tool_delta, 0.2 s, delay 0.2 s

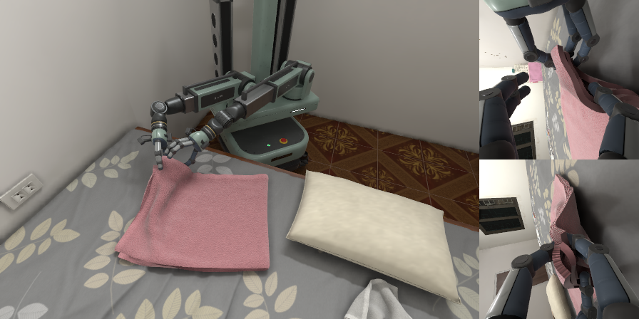R -284 662 586, 16 37 -91, -6 93 37, 7, tips 0 -5 146, 12 11 149, -12 29 146. L -228 650 603, -70 29 -65, 22 96 20, 90, tips 0 54 146, 12 -53 147, -12 -53 147. Camera 775, 1 73 69, 100 -1 0

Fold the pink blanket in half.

R509496497500500500493t500513494i500484494m500498499 L507509475496498500501t500501500i500500500m500500499
